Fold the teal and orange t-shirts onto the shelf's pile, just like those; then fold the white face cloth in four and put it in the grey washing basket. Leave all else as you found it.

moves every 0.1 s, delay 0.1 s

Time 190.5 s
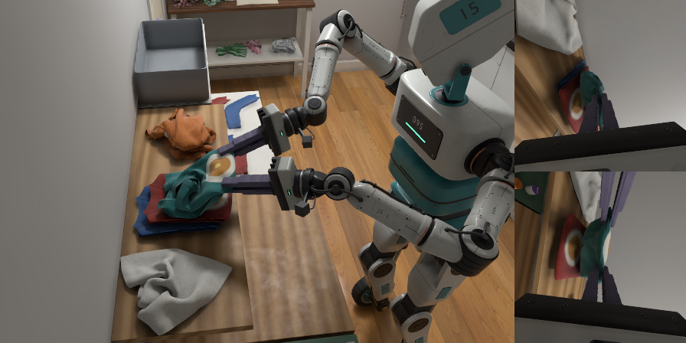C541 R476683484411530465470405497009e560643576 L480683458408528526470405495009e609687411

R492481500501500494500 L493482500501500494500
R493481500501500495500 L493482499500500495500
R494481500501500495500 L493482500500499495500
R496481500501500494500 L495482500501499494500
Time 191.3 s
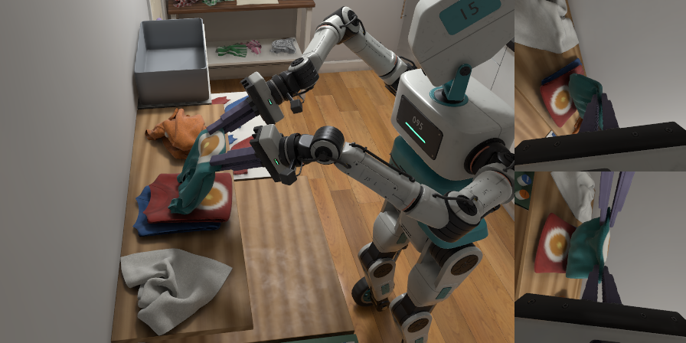C541 R471666484417544466455411495009e562641575 L475666458413542527454411493009e600673422

R498481501500500496500 L498480500500499497500
R497481502500500496500 L498480501500500497500
R498480502501500497500 L498481501500500497500
R499481502501500497500 L499481501501500497500
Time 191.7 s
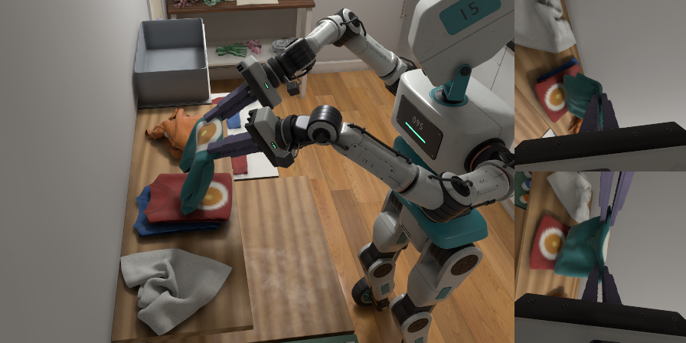C541 R471658485419548466450413494009e562642572 L475658458415546527451413493009e596666430

R500482501500500497500 L500482501501499497500
R499487501 L499487501500499498500
R500492501500500499500 L499491500500500499500
hold
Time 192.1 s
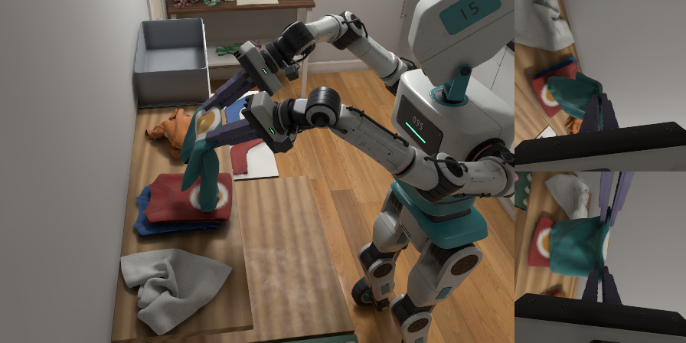C541 R471652486421551466447415494009e563642569 L474652459417549527448415492009e594661437

R500499500
hold
hold
L500500500
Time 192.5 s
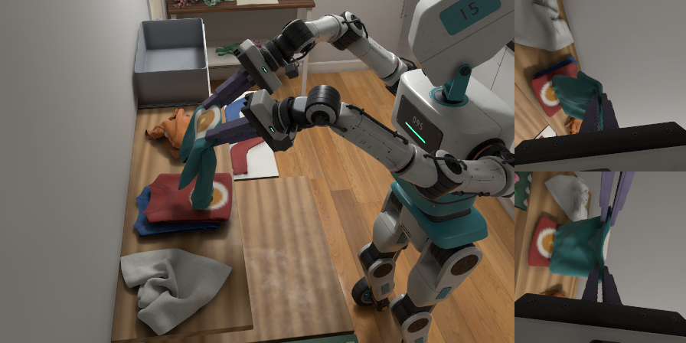C541 R471652485421551466447415494009e563642569 L474652459417549527448415492009e594661437

hold
hold
hold
L500500500500500499500
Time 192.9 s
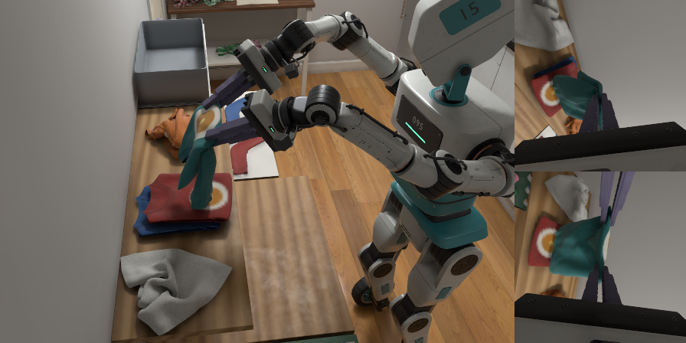C541 R471652485421551466447415494009e563642569 L474652459417549527448415492009e594661437

hold
hold
hold
hold
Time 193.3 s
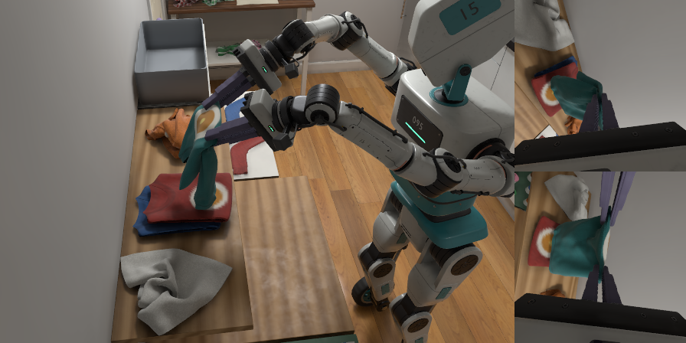C541 R471652486421551466447415494009e563642569 L474652459417550527447416492009e594660438

hold
hold
hold
hold
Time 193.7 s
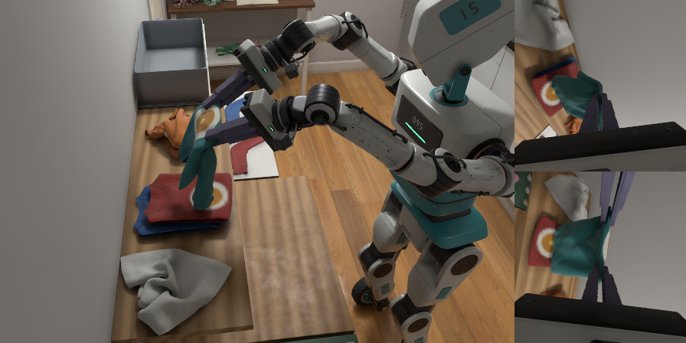C541 R471652486421551466447415494009e563642569 L474652459417549527447416492009e594660438

hold
hold
hold
hold
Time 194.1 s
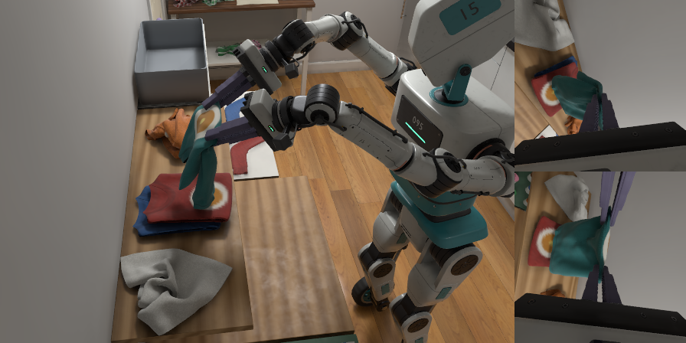C541 R471652486421551466447415494009e563642569 L474652459417549527447416492009e594660438

hold
hold
hold
hold
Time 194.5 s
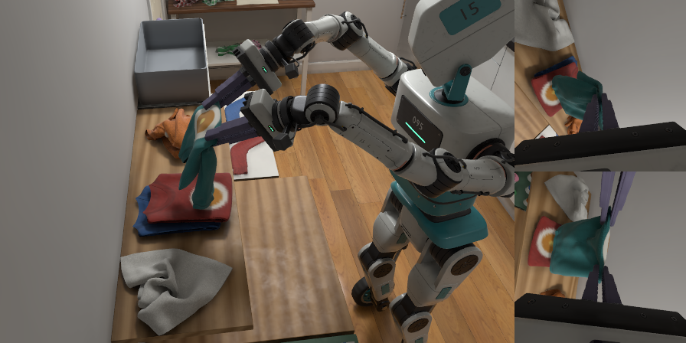C541 R471652486421551466447415494009e563642569 L474652459417550527447416492009e594660438

hold
B502500500
B509500500
L499500499 B522500500
B537500500
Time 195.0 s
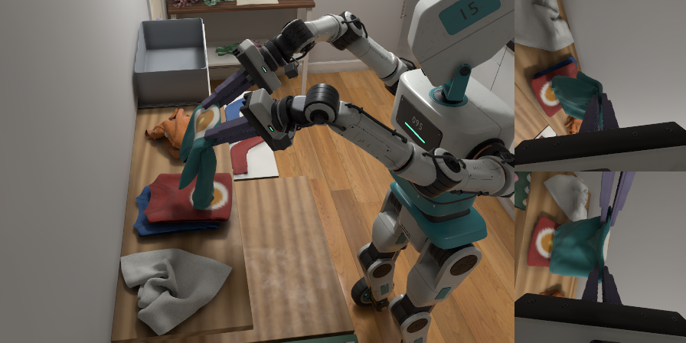C541 R469651485421551466448415494009e558642567 L473651458417549527447415492009e589660437

B549500500
B554500500
B553500500
B547500500
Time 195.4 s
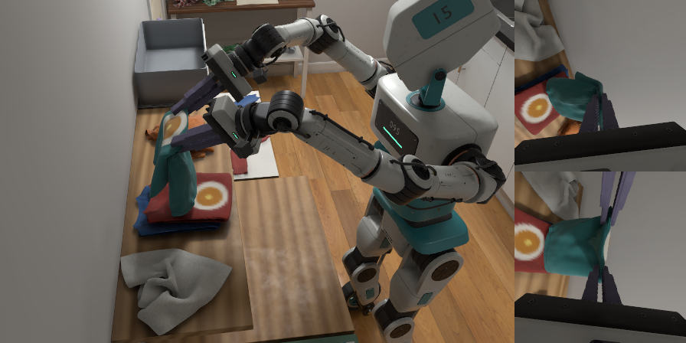C541 R447652478421551466447415494009e537642560 L451652451417550527447416492009e568660430

B536500500
B522500500
R503498501500500500500
hold
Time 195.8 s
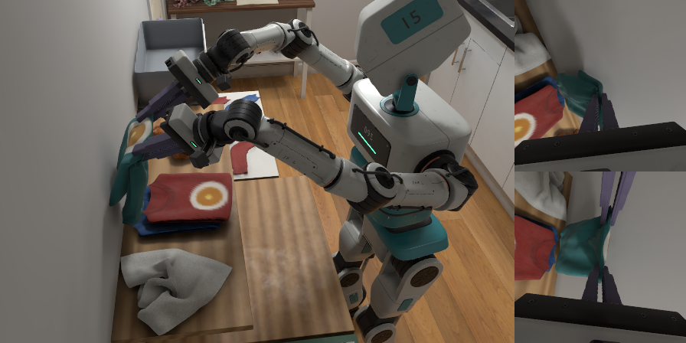C541 R433653474422552466447415494009e526642557 L437653447418550527447416492009e557660427

hold
hold
R498501500 L498502499
hold
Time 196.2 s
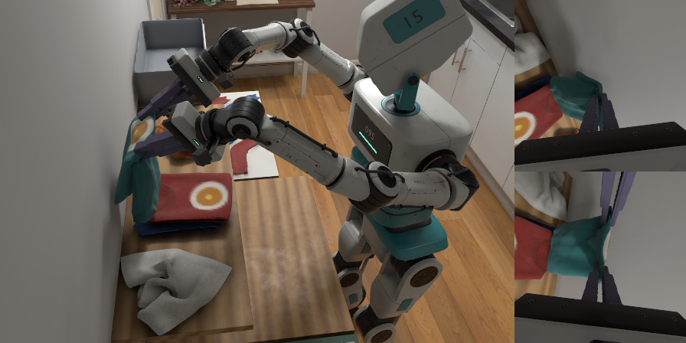C541 R435652474421552466447415494009e527642557 L438652447417549527447416492009e558660427

hold
hold
hold
hold
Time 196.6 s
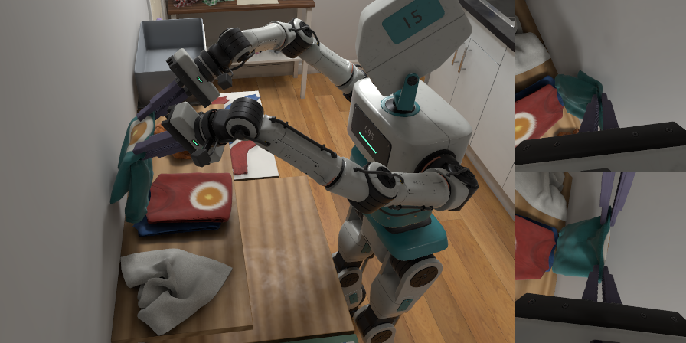C541 R435652474421552466447415494009e527642557 L438652447417549527447416492009e558660427

hold
hold
hold
hold
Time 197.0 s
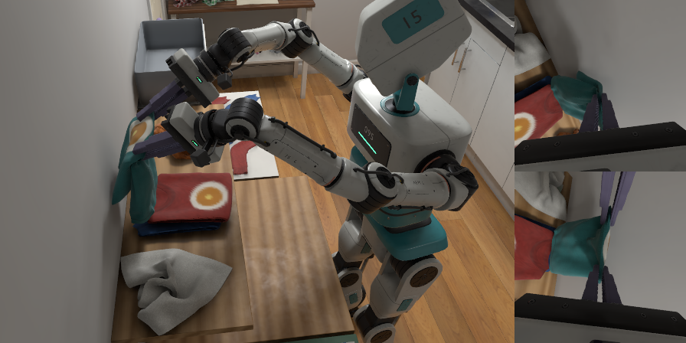C541 R434652474421552466447415494009e527642557 L438652447417549527447416492009e558660427

R498501502500500502500 L498501502500500502500
R496501504500500504500 L495501504499500504500
R492502508499500506500 L491503507499500506500
R489503511499500508500 L489503510499500508500
